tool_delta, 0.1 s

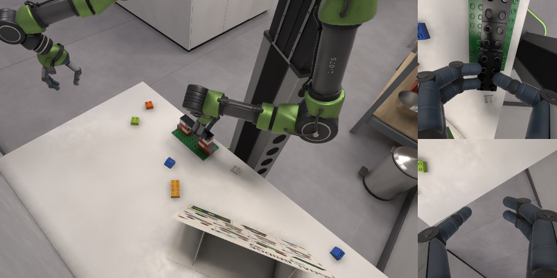R -448 666 711, 1 100 1, -94 1 -35, 46, tips 0 -33 146, 12 31 146, -12 31 146. L 69 765 605, 0 100 0, 69 0 73, 15, tips 0 16 128, 12 -16 130, -12 -16 130. Base. Camera 1629, 9 80 60, 99 -11 0

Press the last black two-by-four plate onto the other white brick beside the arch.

R500500500t500500499i500500500m500500500 L501501504499501500485t500492495i500508496m500507496 B500500500
